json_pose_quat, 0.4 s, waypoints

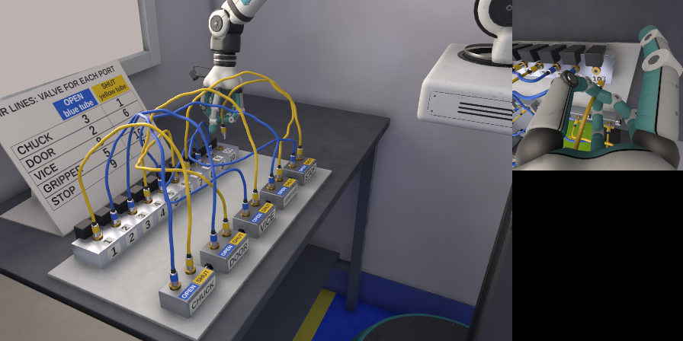R 672 85 976, -4 22 -98, -82 -57 -9, 0, tips 0 -7 133, 89 -29 145, 4 3 131, -6 9 133, -89 -29 145. Base. Camera 51 1040 1442, 42 -77 -47, -88 -47 -1
{"arm": {"position": [0.672, 0.085, 0.976], "rotation": [0.087, -0.882, 0.457, 0.069], "gripper": 0.000, "thumb": [0.000, -0.007, 0.133], "index": [0.089, -0.029, 0.145], "middle": [0.004, 0.003, 0.131], "ring": [-0.006, 0.009, 0.133], "little": [-0.089, -0.029, 0.145]}, "base": [0.000, 0.000, 0.000]}

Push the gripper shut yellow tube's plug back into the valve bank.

{"arm": {"position": [0.673, 0.095, 0.970], "rotation": [0.125, -0.881, 0.450, 0.080], "thumb": [0.000, 0.008, 0.117], "index": [0.090, -0.029, 0.145], "middle": [-0.003, -0.005, 0.121], "ring": [0.004, -0.005, 0.119], "little": [-0.090, -0.029, 0.145]}}
